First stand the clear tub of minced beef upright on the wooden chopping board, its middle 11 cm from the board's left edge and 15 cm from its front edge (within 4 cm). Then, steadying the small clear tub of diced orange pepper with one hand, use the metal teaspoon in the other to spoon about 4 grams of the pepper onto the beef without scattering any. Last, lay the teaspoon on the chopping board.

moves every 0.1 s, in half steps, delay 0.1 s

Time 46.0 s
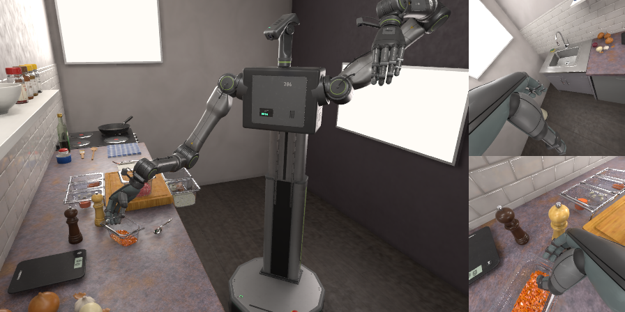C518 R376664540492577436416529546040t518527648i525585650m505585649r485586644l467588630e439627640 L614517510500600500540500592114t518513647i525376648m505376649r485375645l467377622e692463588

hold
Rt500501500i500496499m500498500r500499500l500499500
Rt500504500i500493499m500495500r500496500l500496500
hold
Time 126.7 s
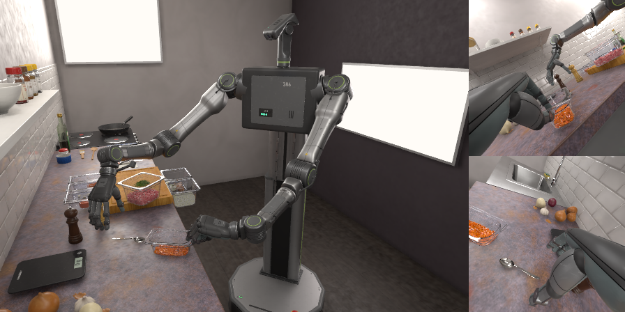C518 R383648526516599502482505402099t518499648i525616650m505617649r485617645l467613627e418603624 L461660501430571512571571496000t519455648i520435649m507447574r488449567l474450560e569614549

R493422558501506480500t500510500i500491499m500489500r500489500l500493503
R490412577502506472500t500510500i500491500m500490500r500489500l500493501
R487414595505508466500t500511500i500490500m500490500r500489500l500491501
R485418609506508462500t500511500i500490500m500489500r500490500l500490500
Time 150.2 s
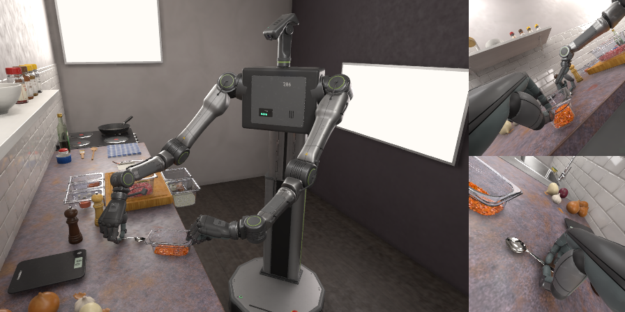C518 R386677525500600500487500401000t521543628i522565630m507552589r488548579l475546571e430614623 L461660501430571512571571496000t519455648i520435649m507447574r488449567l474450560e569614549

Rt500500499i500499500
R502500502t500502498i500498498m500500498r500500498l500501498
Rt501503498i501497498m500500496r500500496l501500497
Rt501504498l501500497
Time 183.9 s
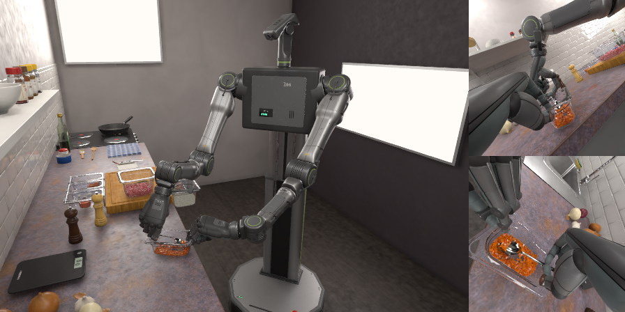C518 R427660507482596522487520403000t521544628i522562629m508553578r488550569l475548563e459619600 L461660501430571512571571496000t519455648i520435649m507447574r488449567l474450560e569614549

R481496503495500457500
R479494505495500455500
R479492505495500455500
R477490505495500455500
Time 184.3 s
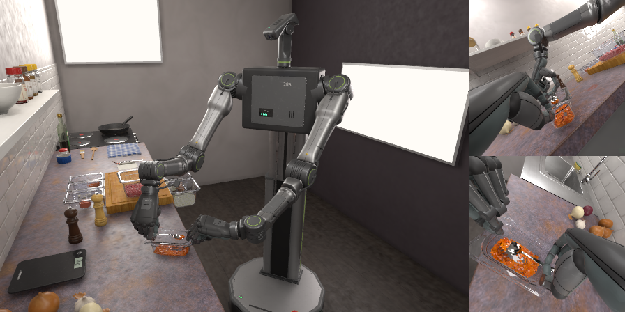C518 R425660507508598520493521402000t521544628i522562629m508553578r488550569l475548563e448614601 L461660501430571512571571496000t519455648i520435649m507447574r488449567l474450560e569614549

R477488505495502455500
R481488503496502459500
R486488502495502467500
R491492503497500479500
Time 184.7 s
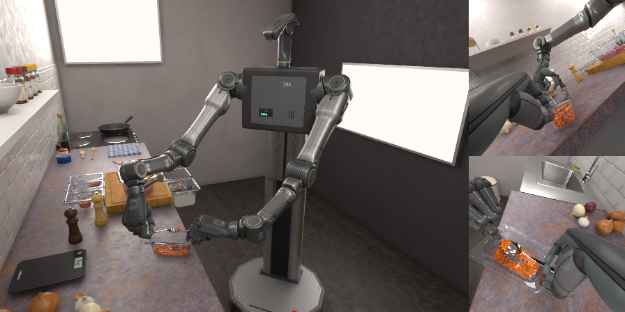C518 R422659507528594519497520402000t521544628i522562629m508553578r488550569l475548563e439607601 L461660501430571512571571496000t519455648i520435649m507447574r488449567l474450560e569614550

R495494503498500490500
R502496502
hold
hold
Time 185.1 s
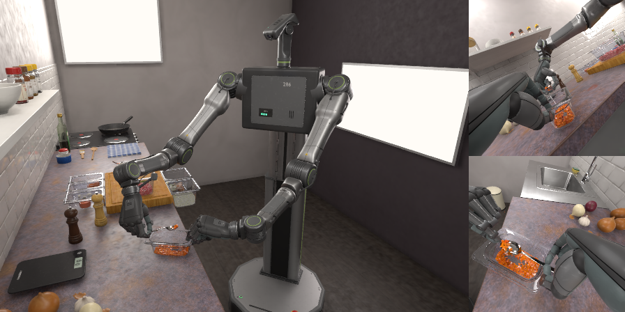C518 R422658507533593518498519402000t521544628i522562629m508553578r488550569l475548563e437606600 L461660501430571512571571496000t519455648i520435649m507447574r488449567l474450560e569614550

hold
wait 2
R506496503
hold
hold
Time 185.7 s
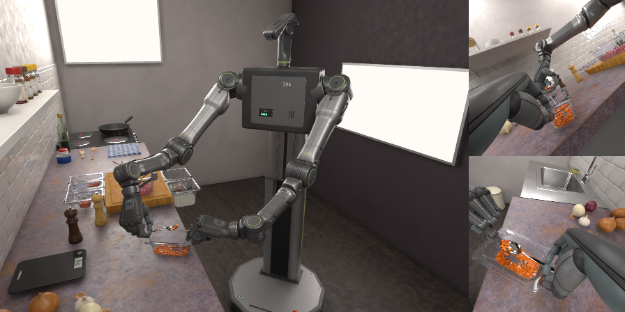C518 R422658507532593518498519402000t521544628i522562629m508553578r488550569l475548563e437606601 L461660501430571512571571496000t519455648i520435649m507447574r488449567l474450560e569614549

hold
hold
R498486510
R491474521
R480458539500498500500
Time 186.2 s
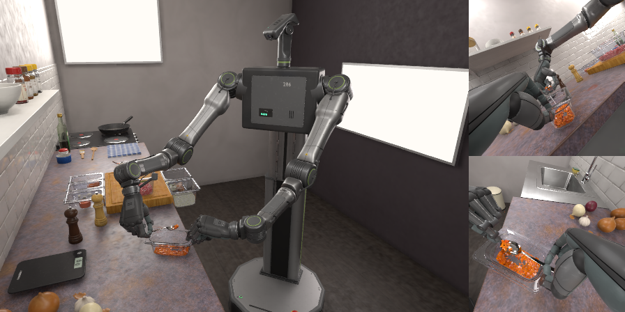C518 R422658508532593518498520402000t521544628i522562629m508553578r488550569l475548563e437606602 L461660501430571512571571496000t519455648i520435649m507447574r488449567l474450560e569614550

R469448556
R461446569502496498500
R456448576502496498500
R454450578502496498500t501505497i500498500m500501499l500501499
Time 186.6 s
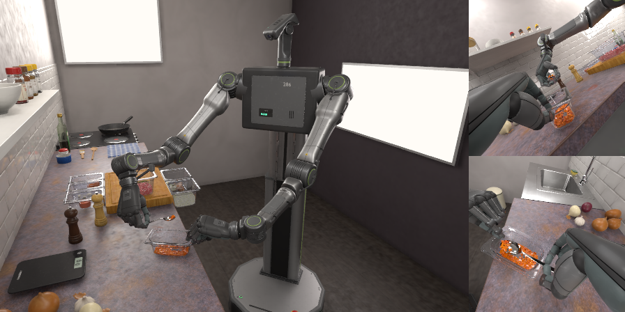C518 R416650517532593518499520402000t521544628i522562629m508553578r488550569l475548563e430607610 L461660501430571512571571496000t519455648i520435649m507447574r488449567l474450560e569614549

R453454582502496498500
R453458584502496498500
R452460586502494498500
R450464585
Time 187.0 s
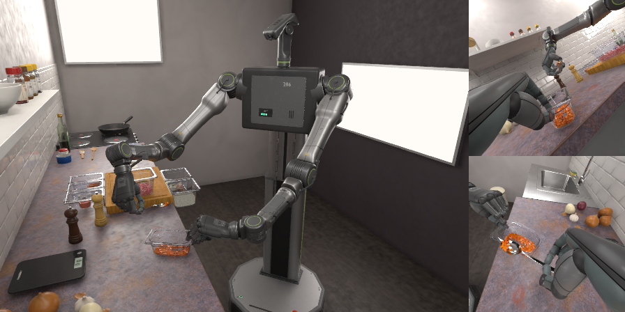C518 R408643530532593520501520402000t521544628i522563630m508553577r488550568l474549562e422605621 L461660501430571512571571496000t519455648i520435649m507447574r488449567l474450560e569614549

R450466585502496498500
R450468587502496498500
R450470587502496498500
R450472587502496498500
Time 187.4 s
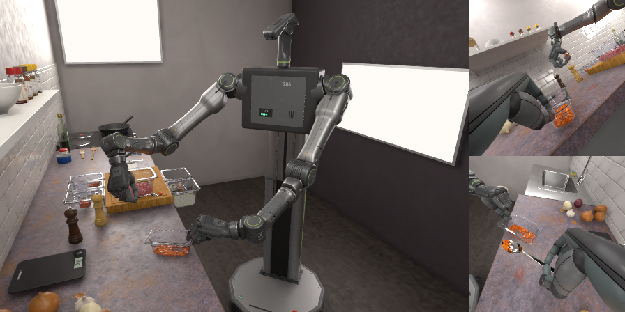C518 R400638543532592521504521402000t521544628i522563630m508553577r488550568l474549562e414601633 L461660501430571512571571496000t519455648i520435649m507447574r488449567l474450560e569614549

R450474587502496498500
R450476587502496498500
R448478589502494500500
R448480589
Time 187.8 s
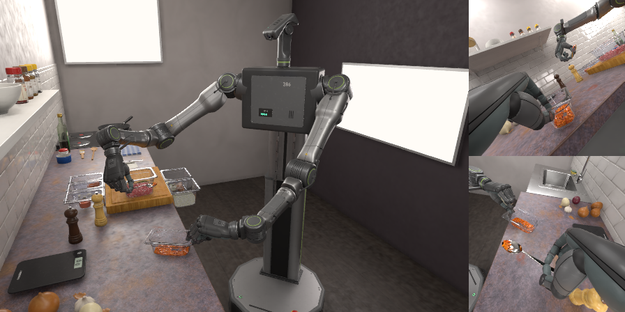C518 R390634559532592523507522403000t521544628i522563630m508553577r488550568l474549562e407596644 L461660501430571512571571496000t519455648i520435649m507447574r488449567l474450560e569614549

R448480589502496500500
R450482589502496498500
R450484589502496498500
R448488589502496498500
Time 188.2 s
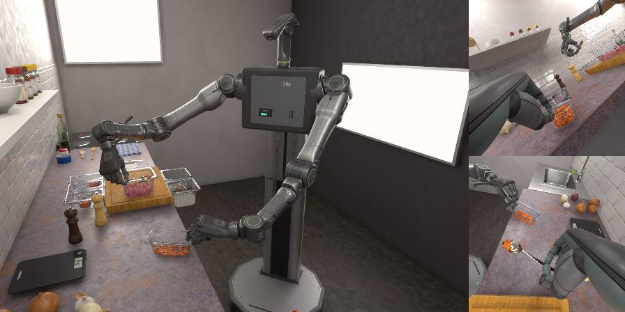C518 R382632572531592524509522403000t521545628i522563630m508553577r488550568l474549562e403590656 L461660501430571512571571496000t519455648i520435649m507447574r488449567l474450560e569614549

R448490589502496498500t501504498i501497498
R448492589502496500500
R449494591502496500500
R450498589502496500500
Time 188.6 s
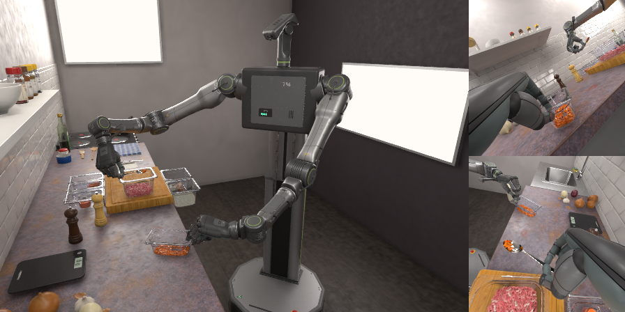C518 R373631586531592526511523403000t522545628i523563630m508553577r488550568l474549562e399584665 L461660501430571512571571496000t519455648i520435649m507447574r488449567l474450560e569614549

R450504587502496500500
R456508578500496500500
R461512571502496500500
R468514560502496500500
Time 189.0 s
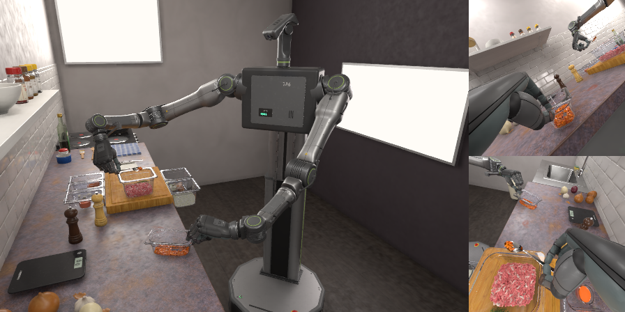C518 R364632599531591527513524404000t522545628i523563630m508553577r488550568l474549562e398579672 L461660501430571512571571496000t519455648i520435649m507447574r488449567l474450560e569614549

R474514551
R480516539
R485516532500498500500
R493512521
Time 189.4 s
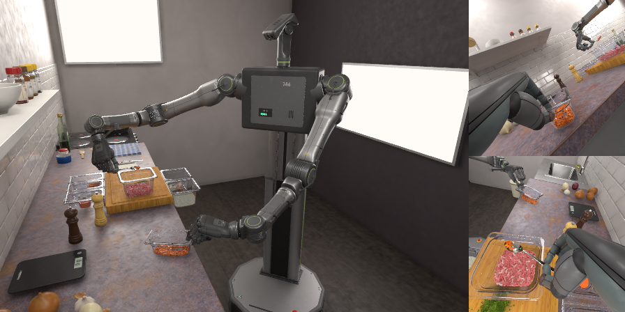C518 R359635607530591528515524404000t522545628i523563630m508553577r488550568l474549562e398578673 L461660501430571512571571496000t519455648i520435649m507447574r488449567l474450560e569614549

R498504512
hold
R504496503
hold
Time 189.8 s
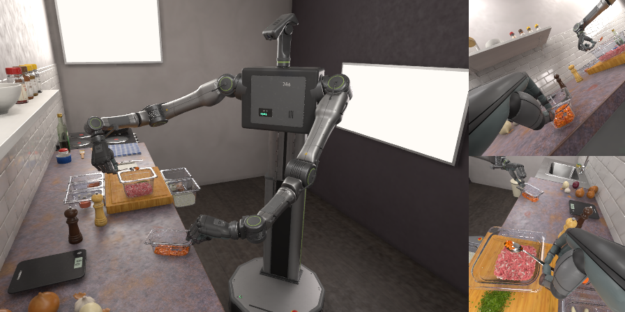C518 R358636609530591528515524404000t522545628i523563630m508553577r488550568l474549562e398579673 L461660501430571512571571496000t519455648i520435649m507447574r488449567l474450560e569614549

Rt500503499i501496497
hold
hold
R502492500503500509500
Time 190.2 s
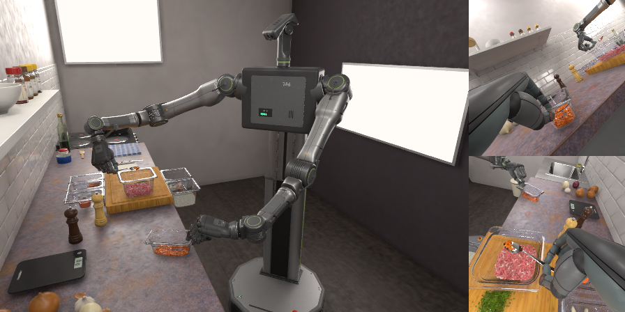C518 R358636609530591528515524404000t522544628i523563630m508553577r488550568l474549562e398579673 L461660501430571512571571496000t519455648i520435649m507447574r488449567l474450560e569614549

R502486500503500519500
R502476502505500533500
R504470503506500541500
R504470503507500546500 Lt500491497
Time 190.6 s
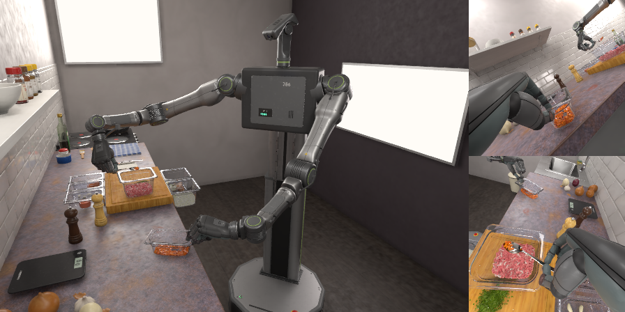C518 R357634609520593530513528405000t522544628i523563630m508553577r488550568l474549562e398576680 L461660501430571512571571496000t519455648i520435649m507447574r488449567l474450560e569614549

R506470501507500548500
R508474501509502548500
R510476502509502548500
R514478500509504546500
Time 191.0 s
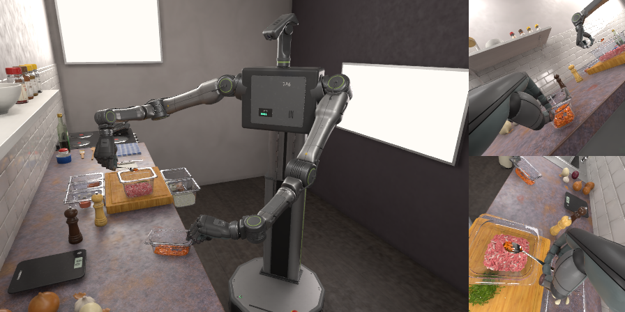C518 R356630609495594534504535406000t522544628i523563630m508553577r488550568l474549562e398572688 L461660501430571512571571496000t519455648i520435649m507447574r488449567l474450560e569614549

R516480500509504546500
R518482501509506546500
R520486503511506546500
R522488503511508546500
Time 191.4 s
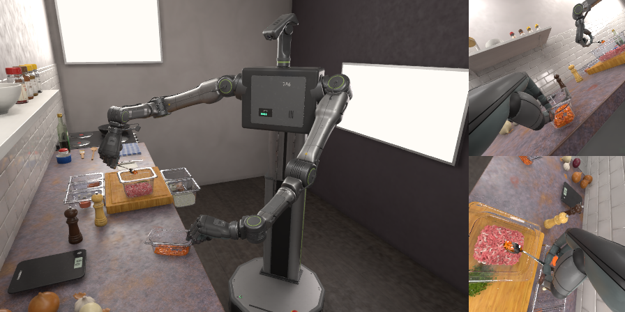C518 R358627610469586540490539409000t522544628i523563630m508553577r488550568l474549562e400573692 L461660501430571512571571496000t519455648i520435649m507447574r488449567l474450560e569614549

R524488502511510546500
R526490502511512548500
R528492502511512548500
R532492503511514546500
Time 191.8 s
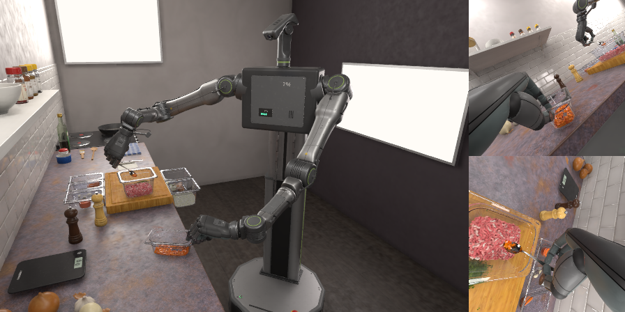C518 R360625610453575546476540411000t522544628i523563630m508553577r488550568l474549562e404583691 L461660501430571512571571496000t519455648i520435649m507447574r488449567l474450560e569614549

R532494503509514546500
R534494503509516546500
R536498504509518546500
R538498504509518546500
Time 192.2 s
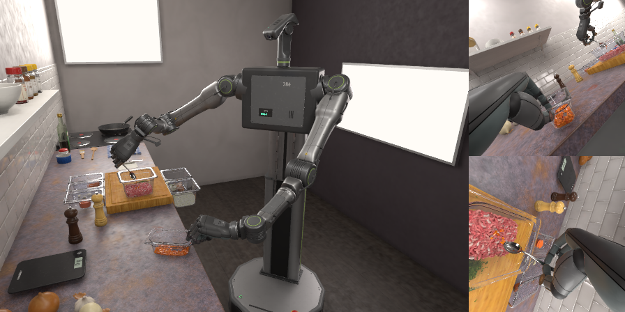C518 R364624611438557554457533416000t522544628i523563630m508553577r488550568l474549562e413601685 L461660501430571512571571496000t519455648i520435649m507447574r488449567l474450560e569614549

R538500504509520546500
R540500504507520546500
R540500504507520546500
R542500501511516546500
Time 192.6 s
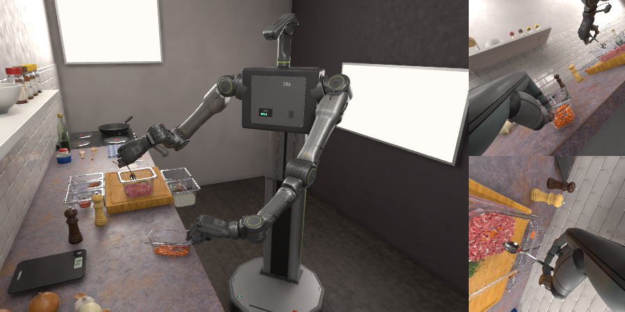C518 R369623612433542562443524422000t521544628i523563630m508553577r488550568l474549562e429621677 L461660501430571512571571496000t519455648i520435649m507447574r488449567l474450560e569614549

R543500497515512547500
R544502489519506545500
R545502483523500546500
R548504479525496544500
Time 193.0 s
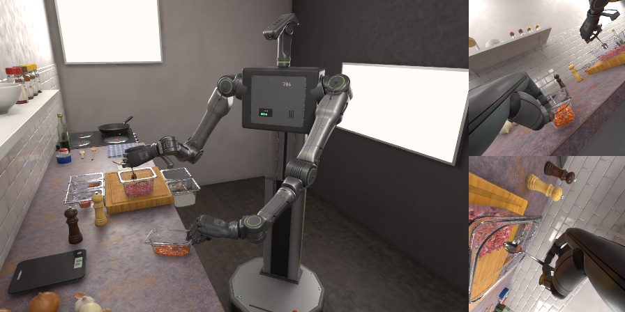C518 R375622611430521568433513427000t521544628i523563630m508553577r488550568l474549562e450634669 L461660501430571512571571496000t519455648i520435649m507447574r488449567l474450560e569614549

R546506479526494542500
R542506480522494538500
R533506485520494529500
R522506489513496518500
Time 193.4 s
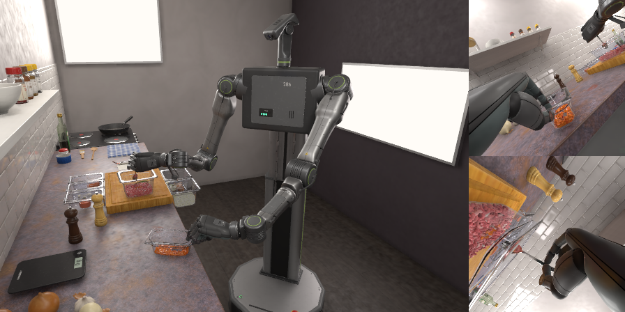C518 R381622608427496568432506427000t521544628i523563630m508553577r488550568l474549562e467641667 L461660501430571512571571496000t519455648i520435649m507447574r488449567l474450560e569614549

R511502496509496509500
hold
hold
R504498501
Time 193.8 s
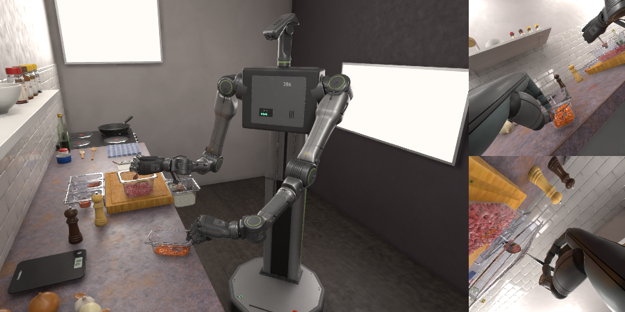C518 R383622607426488566433506426000t521544628i523563630m508553577r488550568l474549562e470642667 L461660501430571512571571496000t519455648i520435649m507447574r488449567l474450560e568614549

hold
R504490501
R504474501
R502448500
R502422500
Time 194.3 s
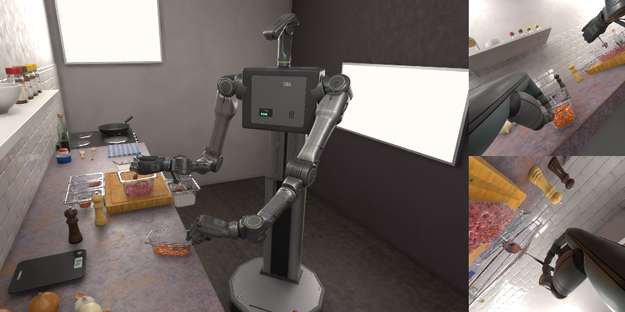C518 R383620607426488566433506426000t521544628i523563630m508553577r488550568l474549562e469642667 L461660501430571512571571496000t519455648i520435649m507447574r488449567l474450560e568614549

R509408481497496495500
R522412449492490485500
R536430412488484474500
R544450385485478469500
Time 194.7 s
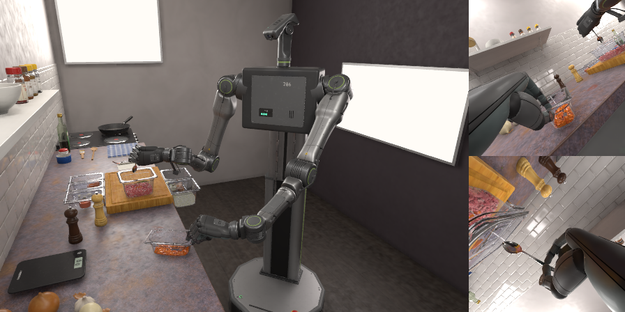C518 R384607603423493564436507423000t521544628i523563630m508553577r488550568l474549562e464640658 L461660502430571512571571496000t519455648i520435649m507447574r488449567l474450560e568614549

R546470372483476467500
R547486370483476467500
R547498370483476467500
R544506371483476467500
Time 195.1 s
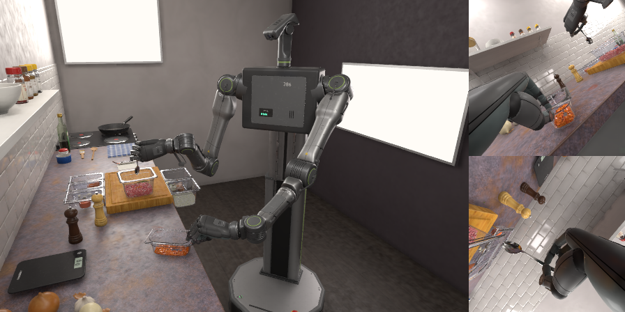C518 R391604582416513553448511415000t521544628i523563630m508553577r488550568l474549562e466639638 L461660501430571512571571496000t519455648i520435649m507447574r488449567l474450560e568614549

R544512371483476467500
R544516371485476467500
R544520373485476467500
R544526375485476467500
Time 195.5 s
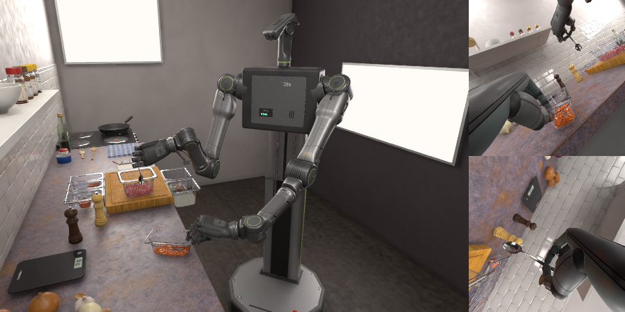C518 R398607560414533540462512408000t521544628i523563629m508553577r488550568l474549562e468635623 L461660501430571512571571496000t519455648i520435649m507447574r488449567l474450560e568614549

R542530375483478467500
R541536377483478467500
R539538377483478467500
R539544379483476467500
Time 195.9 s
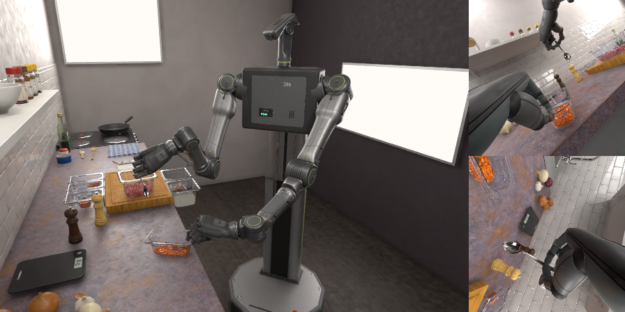C518 R405613538418551527475510404000t521544628i523563629m508553577r488550568l474549562e468630613 L461660501430571512571571496000t519455648i520435649m507447574r488449567l474450560e569614549

R536550382483476467500
R536558386483476467500
R532562396485478469500
R528564409486480474500
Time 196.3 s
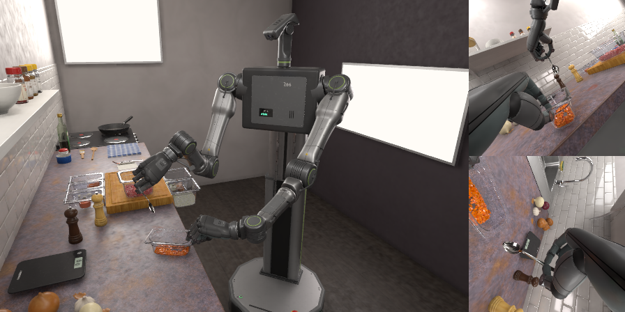C518 R412624516427568510490504401000t521544628i523563629m508553577r488550568l474549562e467626607 L461660501430571512571571496000t519455648i520435649m507447574r488449567l474450560e569614549

R523558429487484478500
R516550452491488482500 Lt502491497
R511534471492492489500
hold
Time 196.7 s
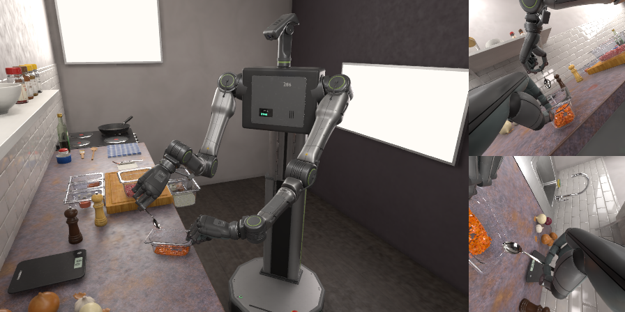C518 R415632506434575502497501400000t521544628i523563629m508553577r488550568l474549562e466625605 L461660501430571512571571496000t519455647i520435649m507447574r488449567l474450560e569614549

R503508496
hold
hold
hold
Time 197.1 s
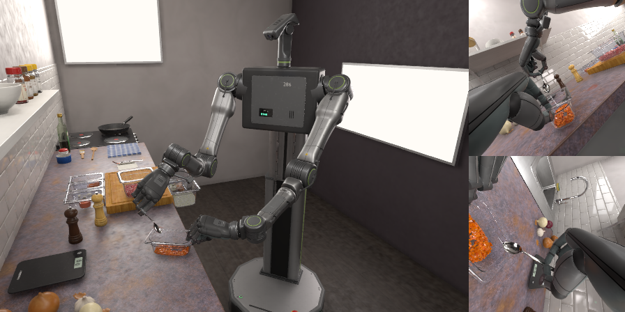C518 R415634504435576500499499400000t521544628i523563629m508553577r488550568l474549562e466625605 L461660501430571512571571496000t519455647i520435649m507447574r488449567l474450560e569614549

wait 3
R502496502
hold
hold
R501512504500502500500
R501528504502504502500
R501548506503506505500
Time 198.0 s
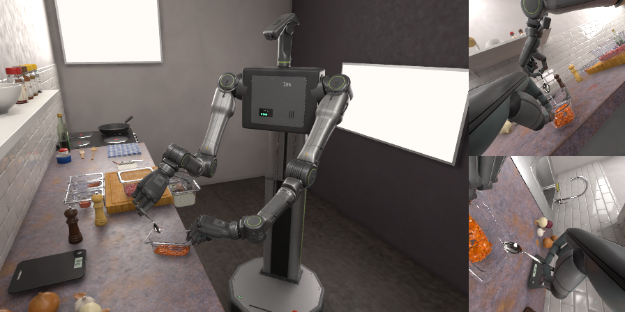C518 R415635505435576500498499400000t521544628i523563629m508553577r488550568l474549562e466626606 L461660501430571512571571496000t519455647i520435649m507447574r488449567l474450560e569614549

R501556504503506505500
R501560506503506505500
R503558505503506505500
R509550505
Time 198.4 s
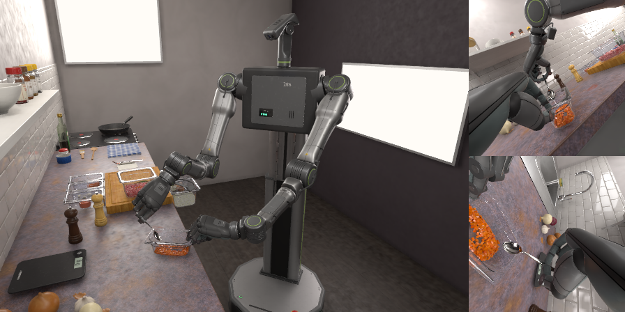C518 R414644505434575504494501400000t521544628i523563629m508553577r488550568l474549562e470628607 L461660501430571512571571496000t519455647i520435649m507447574r488449567l474450560e569614549

R514540502500504500500
R518532501
R520528499499500494500
R520526501498500488500
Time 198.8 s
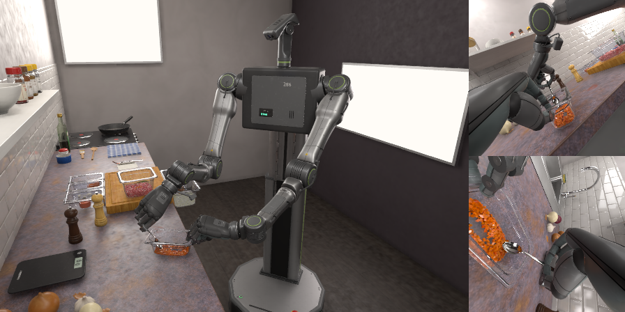C518 R416651506434575506492501400000t521544628i523563629m508553577r488550568l474549562e473629608 L461660501430571512571571496000t519455647i520435649m507447574r488449567l474450560e569614549

R518522501497500479500
R516522502496500471500
R514520502495500467500
R520518501497500469500
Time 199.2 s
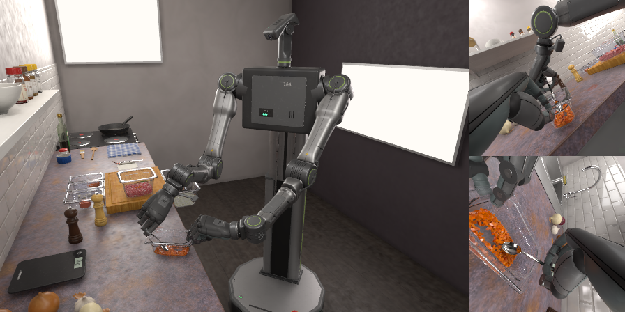C518 R419656506443582505493501400000t521544628i523563629m508553577r488550568l474549562e470629609 L461660501430571512571571496000t519455647i520435649m507447574r488449567l474450560e569614549

R526512502498500475500
R534506501498500484500
R536502502498500488500
R536502502
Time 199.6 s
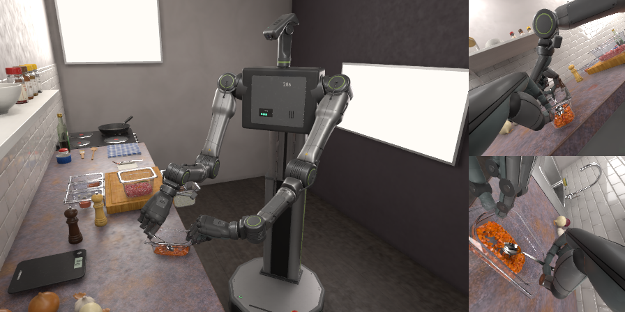C518 R423659506454589504493501400000t521544628i523563629m508553577r488550568l474549562e469629609 L461660501430571512571571496000t519455647i520435649m507447574r488449567l474450560e569614549

R530500501
R528498502
R526496502 Lt501492498
R526496502
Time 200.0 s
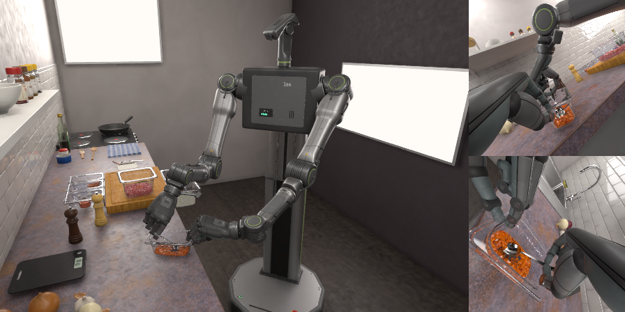C518 R428659506456590503492500400000t521544628i523563629m508553577r488550568l474549562e473630609 L461660501430571512571571496000t519455647i520435649m507447574r488449567l474450560e569614549

R524496502
R512498504499500494500
R499498504500500488500
R487498504497500479500
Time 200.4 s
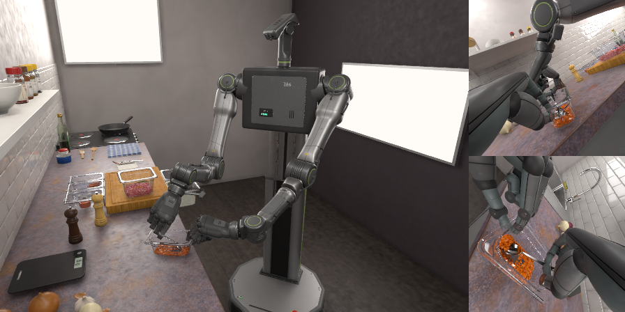C518 R431659506458591503493500400000t521544628i523563629m508553577r488550568l474549562e473630610 L461660501430571512571571496000t519455648i520435649m507447574r488449567l474450560e569614549

R483498503498500475500
R483496503496500471500
R485496504495500467500
R485496504495500465500
